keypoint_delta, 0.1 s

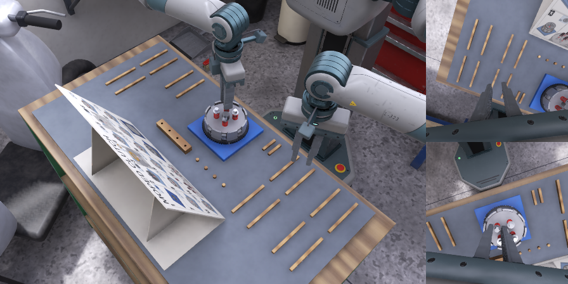R 33 797 727, 0 100 0, 27 0 -96, 20. L 204 749 506, 0 100 0, -95 0 32, 24. Camera 909, 0 81 59, 100 1 0

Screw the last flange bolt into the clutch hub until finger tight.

R500501499480500487522500515 L500500500
